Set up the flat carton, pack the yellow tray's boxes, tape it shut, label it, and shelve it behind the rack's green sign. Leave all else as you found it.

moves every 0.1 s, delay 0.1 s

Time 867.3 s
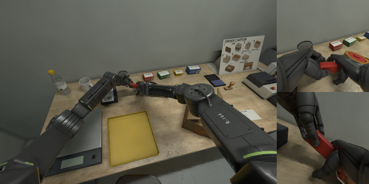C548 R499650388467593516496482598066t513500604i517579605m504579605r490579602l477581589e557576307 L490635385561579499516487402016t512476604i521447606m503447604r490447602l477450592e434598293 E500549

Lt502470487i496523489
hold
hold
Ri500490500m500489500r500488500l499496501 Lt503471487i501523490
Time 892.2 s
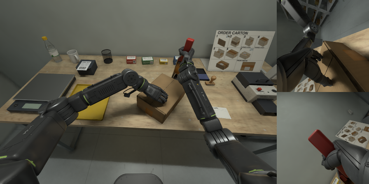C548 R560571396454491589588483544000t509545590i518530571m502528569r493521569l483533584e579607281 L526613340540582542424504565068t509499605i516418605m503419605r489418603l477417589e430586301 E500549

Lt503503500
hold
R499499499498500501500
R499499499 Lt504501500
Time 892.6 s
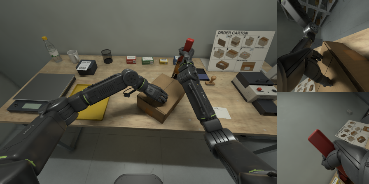C548 R559571396455492589589483543000t509545590i519529570m503528569r493521569l483534584e579608281 L526613340540582541424504565069t509500605i516418605m503419605r489418603l477417589e430586301 E500549

Lt504499500i502503500
Lt504498500m500501500
hold
R498500498 Lt504499501i502503501
R498500498497500502500 Lt504500500i501502501m500499500
R498499498
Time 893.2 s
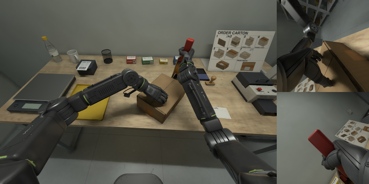C548 R559571396455492589588483544000t509545590i519529570m503528569r493521569l483534584e579608281 L526613340540582542424504565069t509500605i516418605m503420605r489418603l477417589e430586301 E500549

R498499498496500503500 Lt504501500
R497498498 Li502501500
hold
R497499498497501502500 Lt504501500
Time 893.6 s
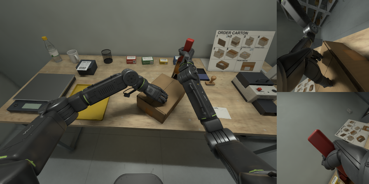C548 R559571396454492589588485544000t509545590i519529570m503528569r493521569l483534584e580607281 L526613340540582541424504565070t509501605i516418605m503419605r489418603l477417589e430586301 E500549

R498499498
R498499498
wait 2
R497499497497500503500
R496498497
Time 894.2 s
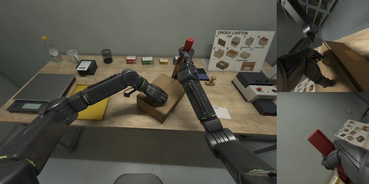C548 R559571395455493589589485544000t509545590i519529570m503528569r493521569l483534584e580607281 L526613340540582541424504565070t509501604i516418605m503419605r489418603l477417589e430586301 E500549

R496495497
R496491497
R496487496e504493505 Lt504501500
R497484496
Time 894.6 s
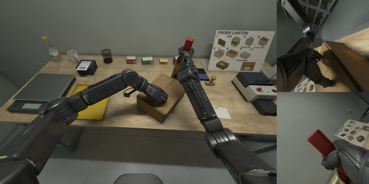C548 R558569395455492589589485544000t509545590i519529570m503528569r493522569l483534584e580607281 L526613340540582541424504565070t509501604i516418605m503419605r489418603l477417589e430586301 E500549

R497481496498501501500
R497480496
R497480496
R496481496498500501500
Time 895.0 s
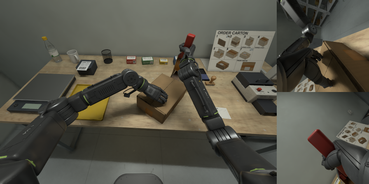C548 R558563394455492589589484544000t509545590i519529570m503528569r493522569l483534584e581605283 L526613340540582541424504565070t509501604i516418605m503419605r489418603l477417589e430586300 E500549

R495482495499500501500e504492507
R494483493499500500500
R491483491500501499500
R489484488501501499500
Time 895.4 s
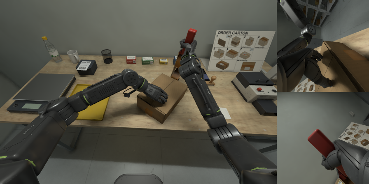C548 R556558393454491588588481544000t509545590i519529570m503528569r493522569l483534584e582603284 L526613340540582541424504565070t509501604i516418605m503419605r489418603l477417589e430586301 E500549

R485488484502501498500
R483494482502500498500
R482498481502500498500
R482500480501500499500e495509493
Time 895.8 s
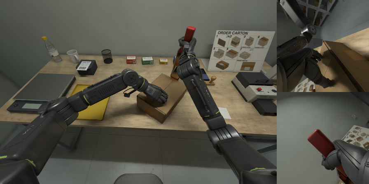C548 R552555388454489588587475543000t509545590i519529570m503528569r493521569l483534584e581605283 L526613340540582542424504565070t509501604i516418605m503419605r489418603l477417589e430586301 E500549

R483502481501501500500
R485502483i501498495
R490502489501501500500t498522480i501498494
Ri501497493
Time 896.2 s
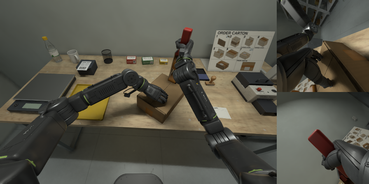C548 R547555382454488588587474542000t509545590i519529570m503528569r493521569l483533584e580607281 L527613341540582542424504565070t509501604i516418605m503419605r489418603l477417589e431586301 E500549

hold
hold
R496502494i501498494
R492502489501500500500e498505494
R488501485502500500500
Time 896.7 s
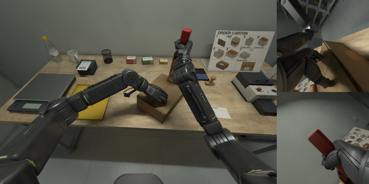C548 R546555381454489588587473542000t509545590i520528569m503528568r493521569l483533584e580608281 L527613341540582542424504565070t509501604i516418605m503419605r489418603l477417589e431586301 E500549

R486501484502500499500
R485502483502500499500
R484502482503500499500
R485502482503500499500e494509492
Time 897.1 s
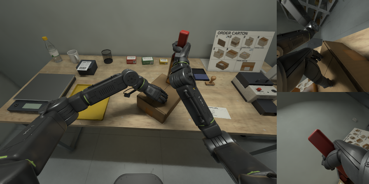C548 R542555376454488588586471541000t509545590i520528569m503528568r493521569l483533584e578611278 L527614341540582542424504565070t509501604i516418605m503419605r489418603l477417589e431586301 E500549

R485502482503500499500
R486502483503500499500
R485502483503500499500
R485503483503500498500
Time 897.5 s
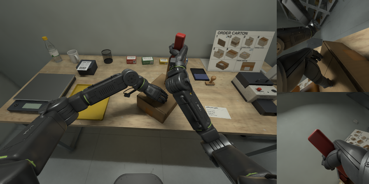C548 R537555370453486587586467540000t509545590i520528569m503528568r493521569l483533584e576613276 L527613341540582542424504565070t509501604i516418605m503419605r489418603l477417589e431586301 E500549

R485503483503500498500
R487503485
R490503488502500500500
R493502493e497503496
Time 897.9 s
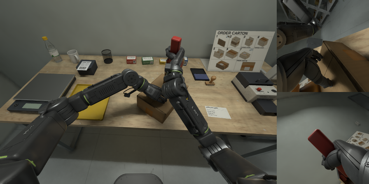C548 R533555365453485587584464539000t509545590i520528569m503528568r493521569l483533584e575615274 L527613341540582542424504565070t509501604i516418605m503419605r489418603l477417589e431586301 E500549

hold
hold
hold
L499500500
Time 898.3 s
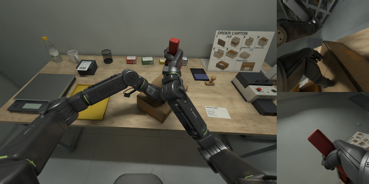C548 R532555364453484587584463539000t509545590i520528569m503528568r493521569l483533584e575615273 L527614341540582542424504565070t509501604i516418605m503419605r489418603l477417589e431586301 E500549

R500502499 L498497501
L497493502
L494490504500499500500
L489488509499497499500
L483489516497493499500t500502500
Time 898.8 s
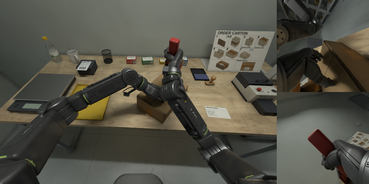C548 R532555364453484587584463539000t509545590i520528569m503528568r493521569l483533584e575615273 L525612341539582542424504564070t513502604i518419605m503419605r489418603l477417589e430585301 E500549

L476491526495491499500
L470494533495490499500t500501500e490491501
L468497535495489499500
L469500534495489498500
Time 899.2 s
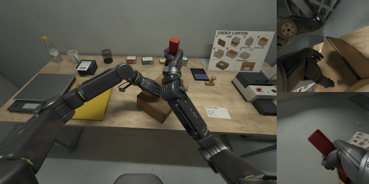C548 R532555364453484587584463539000t509545590i520528569m503528568r493521569l483533584e575615273 L517609350536584541418508556072t513503604i518419605m503419605r489418603l477417589e426583301 E500549

L471504531495489498500
L473507527495490498500
L481510518497492499500
L489511510498495500500
